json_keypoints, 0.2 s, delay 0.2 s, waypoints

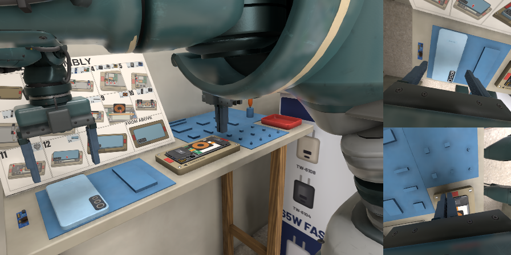R 373 -64 45, 0 0 -100, -100 -1 0, 3. L 362 341 74, 0 0 -100, 1 -100 0, 92. Base. Camera -116 395 271, 77 -56 -31, -60 -80 -6
{"right": {"points": [373.7, -64.1, 164.7, 384.9, -64.1, 44.7, 361.9, -64.4, 44.8]}, "left": {"points": [361.6, 340.2, 193.9, 362.1, 285.0, 73.7, 361.4, 396.5, 74.2]}, "base": [0.0, 0.0, 0.000]}

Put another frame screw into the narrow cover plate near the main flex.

{"right": {"points": [388.0, -36.8, 159.2, 397.3, -36.3, 39.2, 377.3, -36.6, 39.3]}, "left": {"points": [361.6, 340.3, 193.9, 362.1, 285.0, 73.7, 361.4, 396.5, 74.2]}, "base": [-0.6, 0.2, 0.000]}
